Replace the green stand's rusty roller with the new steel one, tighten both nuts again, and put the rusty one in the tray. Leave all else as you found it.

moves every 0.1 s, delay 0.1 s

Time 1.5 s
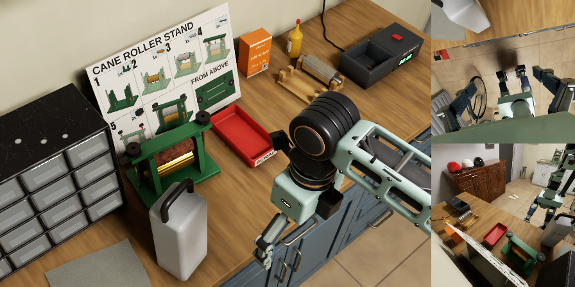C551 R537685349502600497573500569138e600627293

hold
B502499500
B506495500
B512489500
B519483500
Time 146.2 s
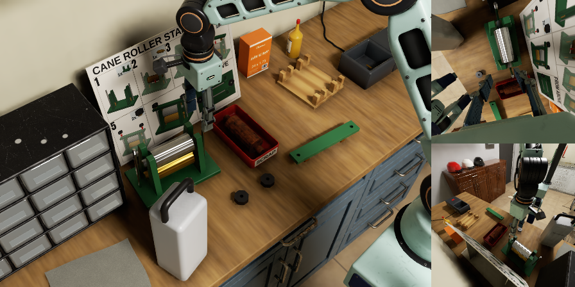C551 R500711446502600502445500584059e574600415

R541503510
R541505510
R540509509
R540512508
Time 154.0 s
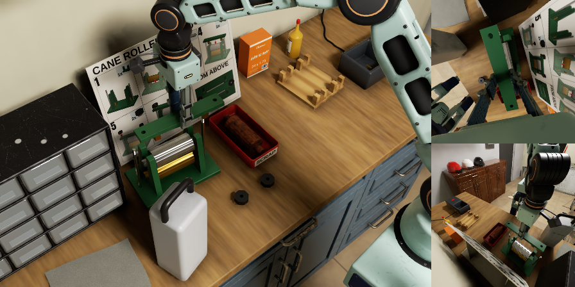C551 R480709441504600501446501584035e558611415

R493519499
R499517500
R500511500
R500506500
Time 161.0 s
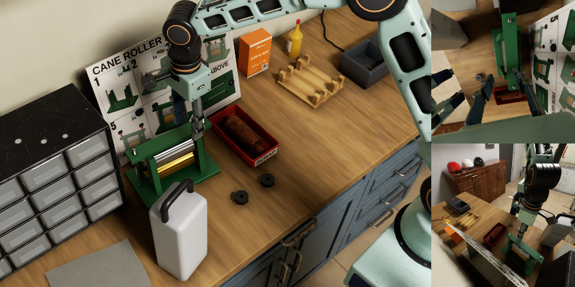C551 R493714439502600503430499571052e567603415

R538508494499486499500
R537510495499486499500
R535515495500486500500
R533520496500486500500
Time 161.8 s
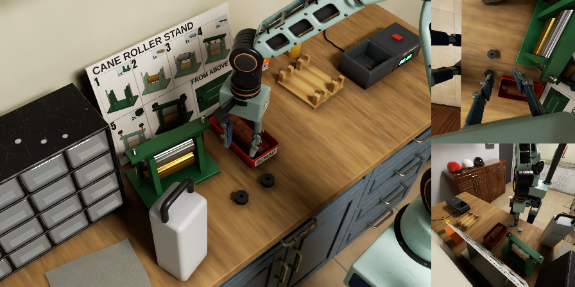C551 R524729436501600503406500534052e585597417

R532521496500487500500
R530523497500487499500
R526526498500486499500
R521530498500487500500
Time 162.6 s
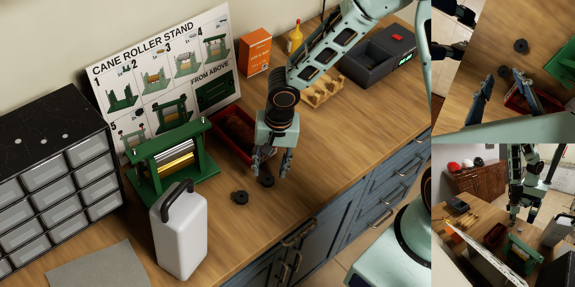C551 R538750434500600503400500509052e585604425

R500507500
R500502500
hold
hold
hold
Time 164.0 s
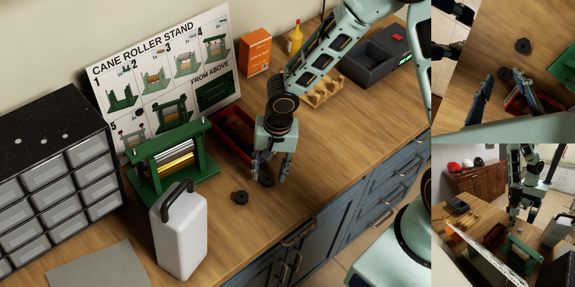C551 R537753435500600503400500509052e582606426

R500507500
R500507500
R500506500
R499504500
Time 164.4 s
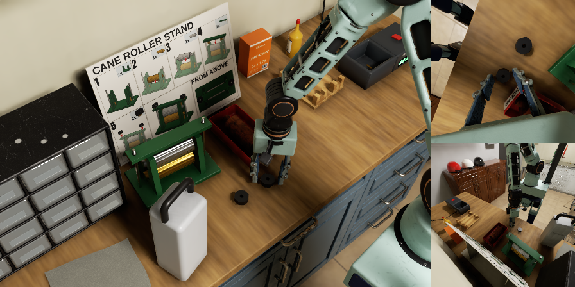C551 R537756434500600503400500509052e580608427

hold
R500501500
hold
R500500500
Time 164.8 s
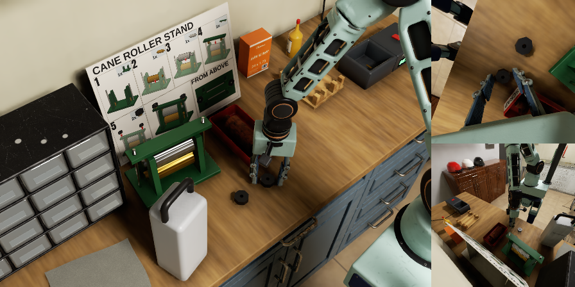C551 R537757434500600503400500509052e580608427

R500499500500500500460
R500500501500500500460
R500500500500500500460
R500500500500500500460
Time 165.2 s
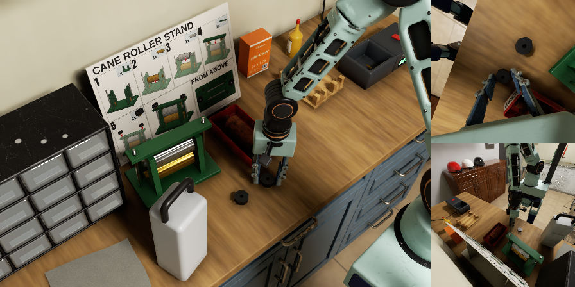C551 R537757435500600503400500509034e580608427

R500500500500500500490
R500500500500500500490
R500500500500500500490
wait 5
R500495500
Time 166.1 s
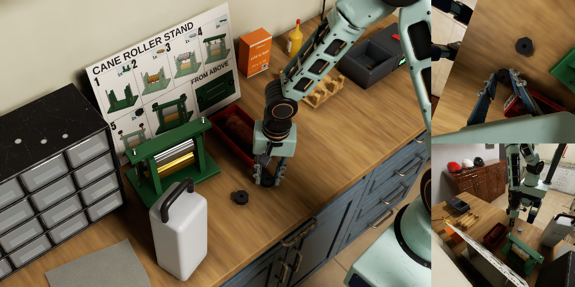C551 R537757434500600503400500509034e580608427

R500488500
R500481500500499500500
R501476500500496499500
R501469501500491499500
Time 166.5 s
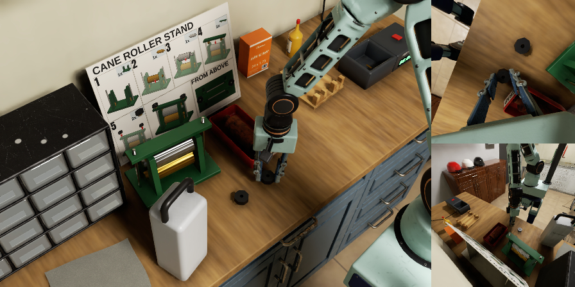C551 R537751435500600503400500507034e585604424

R500464501500486500500
R495463503499484500500
R489466506499484500500
R482469509499483500500
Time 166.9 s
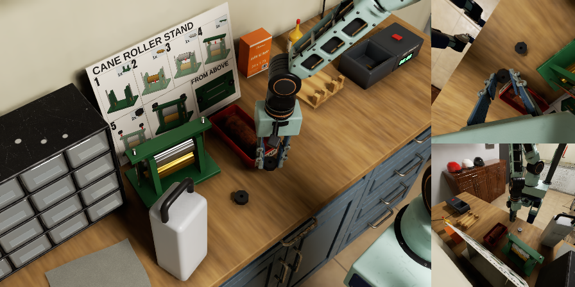C551 R535735436500600503401500487034e594598420

R479471511500483500500
R477471512500483500500
R478472512500484500500
R478472512500484500500
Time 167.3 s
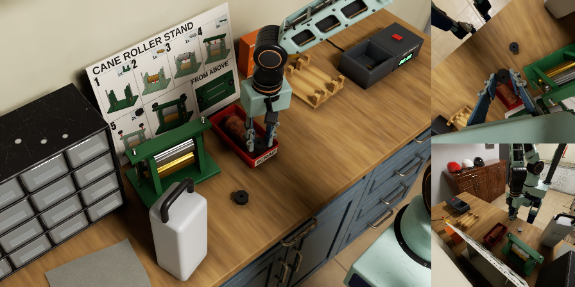C551 R525721441499600503408500460034e595598421

R477472511500484500500
R475474511500484500500
R473476512500483500500
R470484514500483500500
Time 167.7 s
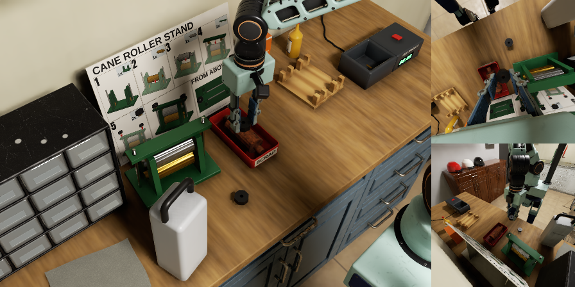C551 R515710445499600502419500441034e592601424

R467492516500484500500e481522517
R465498517501484501500
R467501516501485501500
R474507511501489500500
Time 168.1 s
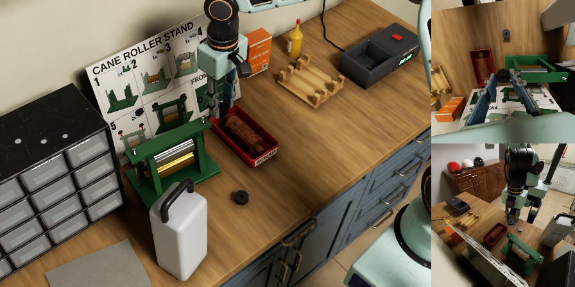C551 R499707452498600502438500421034e583611430

R483514507501494500500
R492515504
R498513501
R500508500500500501500
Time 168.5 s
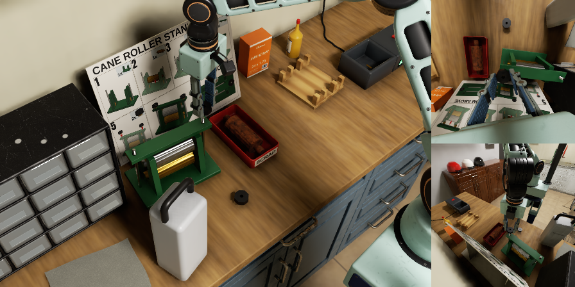C551 R494712454498600502443501418034e578616432

R500505500
hold
hold
hold
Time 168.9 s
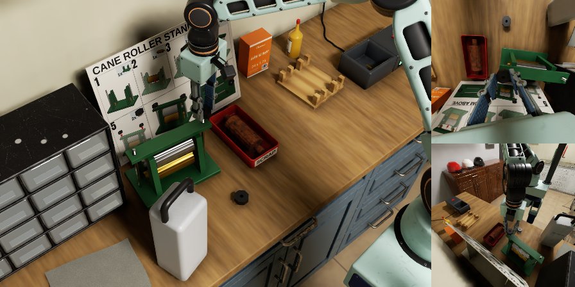C551 R494714454498600502443500418034e578617433

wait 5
R499500499
R498501499
R498502499
R500503500
R500503500
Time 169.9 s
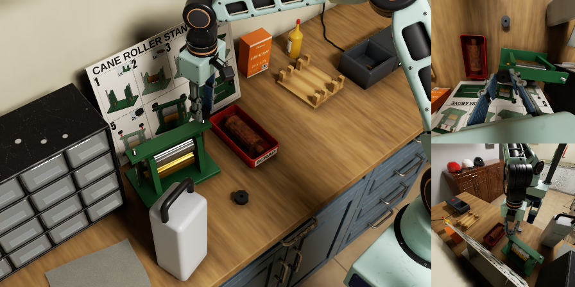C551 R494715454498600502443500418034e577617433

R500503500
R500503500
R500503500
R500503501
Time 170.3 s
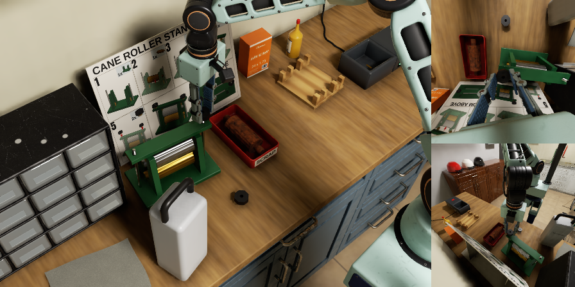C551 R494716453498600502443500418034e577617433

R500502501
R500501500
hold
hold
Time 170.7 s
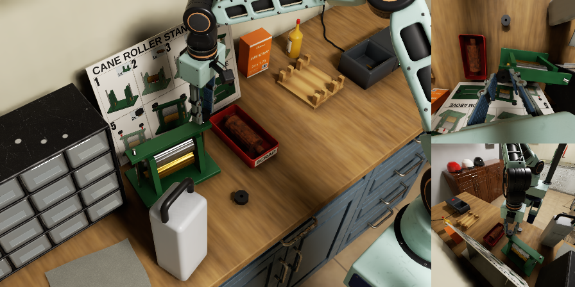C551 R494717454498600502443500418034e577618433

hold
R500501500
R500502500
R500503500
R500503500
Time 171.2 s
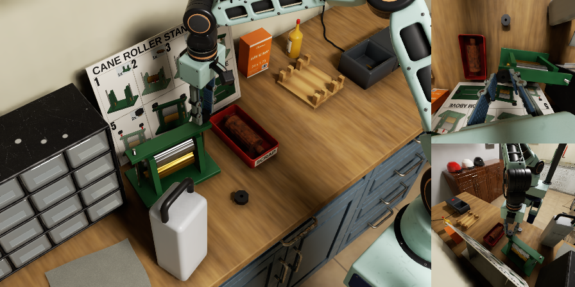C551 R494718454498600502443500418034e577618433

R500503500
R499502500
R499502500
hold
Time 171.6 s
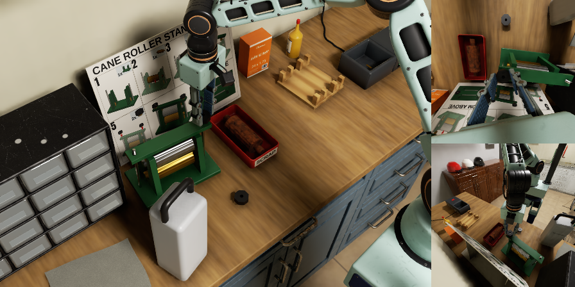C551 R494718454498600502443500418034e577618434

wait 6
R499502500500510500500
R500502500500521500500
R500502500500532500500
R500502501500541500500
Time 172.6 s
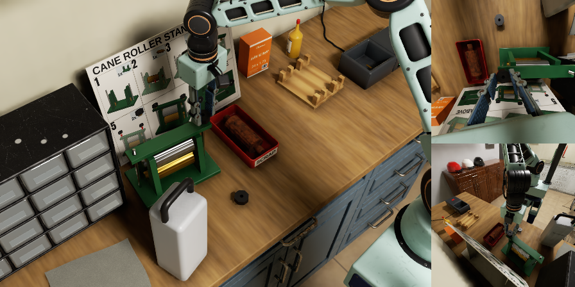C551 R494718454498600503418500443034e576616432

R500502501500546500500
R500502501500546500500e494494492
R500502501500546500500
R500502501500546500500
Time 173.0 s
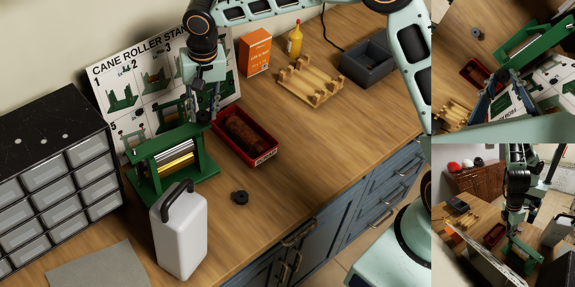C551 R495718454500600503400500500034e573613428

R501502501500547500500
R501502501500546500500
R501502501500546500500
R501502501500546500500
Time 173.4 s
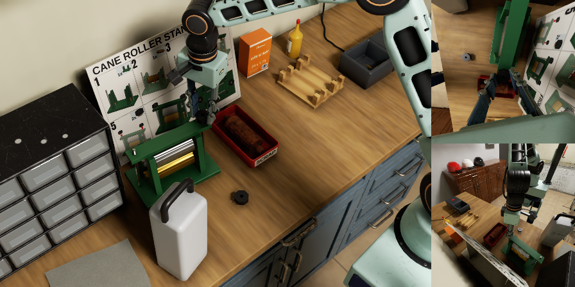C551 R497718454502600502423500563034e570610423

R501502500500546500500
R502502500500547500500e494495492
R502503500500547499500
R502503500500547499500
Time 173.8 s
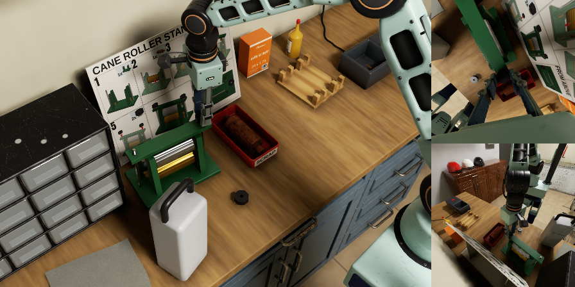C551 R497718453503600500480500598034e567607419

R502503500500546500500
R502503500500546500500
R502503500500547499500
R502502500499546499500
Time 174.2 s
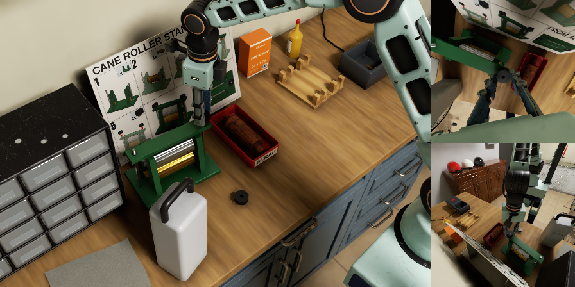C551 R497718452502600499547500588034e563606414

R502503500500546500500
R502503500500546500500
R502503499499547500500
R502503499499547500500
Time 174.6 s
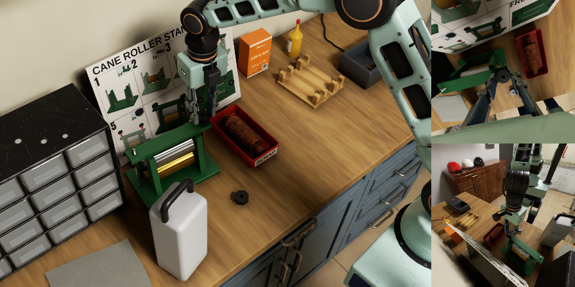C551 R496718451501600497592500538034e560604409

R501503499499546500500
R501503499499546500500e494500493
R501503499499546500500
R501503499499547500500
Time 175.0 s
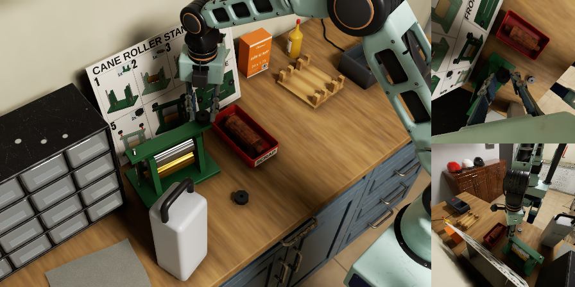C551 R495718450499600497596500471034e557604406

R501503499500547500500
R501503499500546500500
R500503499500547500500
R500503499500545500500
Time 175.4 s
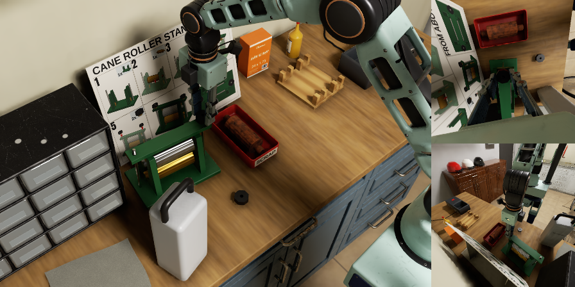C551 R494718451497600499548500412034e553604401

R500503499500536500500
R500503499500527500500
R500503499500515500500
hold
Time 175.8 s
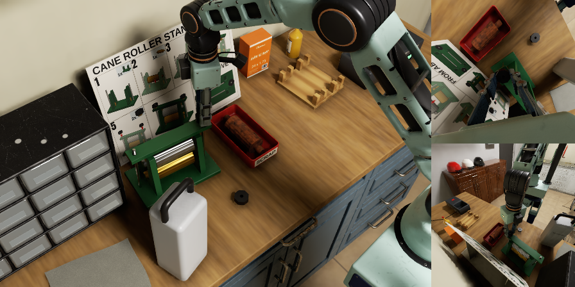C551 R494718452497600500518500402034e551605398

hold
R500501499
R500500499
R500498499
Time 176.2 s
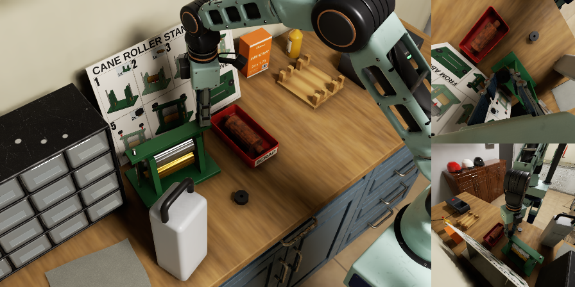C551 R494718452497600500517500402034e551604398

R500497499
hold
hold
R500497499500500500514
R500497499500500500512
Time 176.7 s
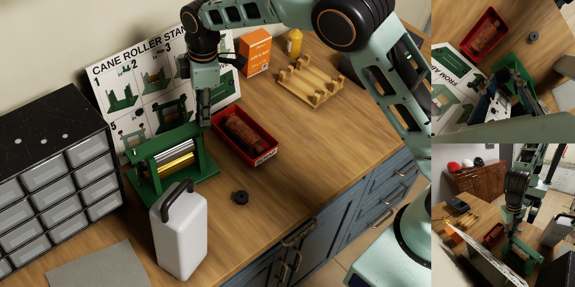C551 R493718452497600500517500402037e551604398

hold
hold
R500501501500495500500
R500500500500485500500
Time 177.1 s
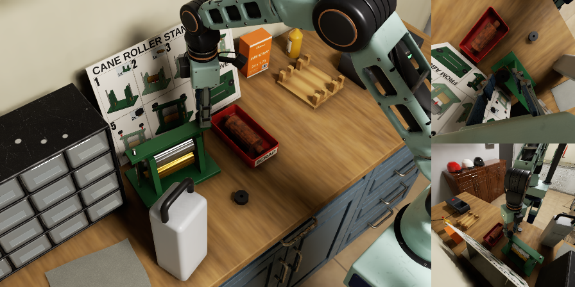C551 R493718452497600500520501402046e551604398

R500500500500472500500
R501500500500461500500
R501501500499454500500
R500501500500451500500e511500514
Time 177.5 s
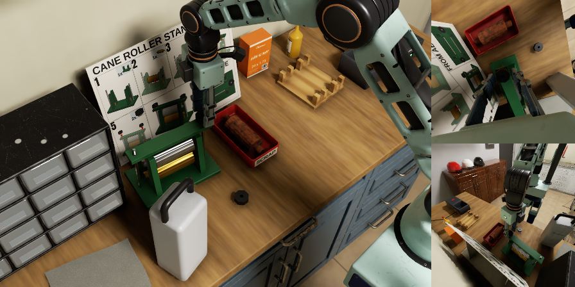C551 R494718451497600499561501420046e554604401

R500501501500451500500
R500500500500452500500
R500500500500452500500
R500500500500451500500
